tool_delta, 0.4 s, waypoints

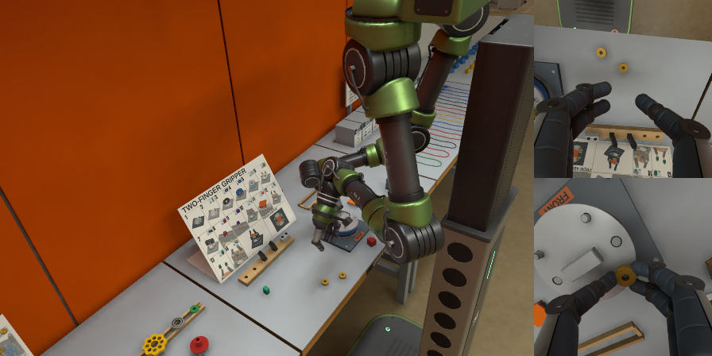R 133 1010 1200, -1 100 0, -92 -1 -39, 12, tips 0 -14 145, 12 17 146, -12 14 146. L 92 892 944, 0 100 0, -64 0 -77, 27, tips 0 23 145, 12 -21 146, -12 -22 147. Base. Camera 1883, -6 56 83, 99 10 0

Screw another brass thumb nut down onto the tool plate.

R501501500501500620488t500507497i500495498m500496498 L500500500500500500499t500500500i500500500 B500500500
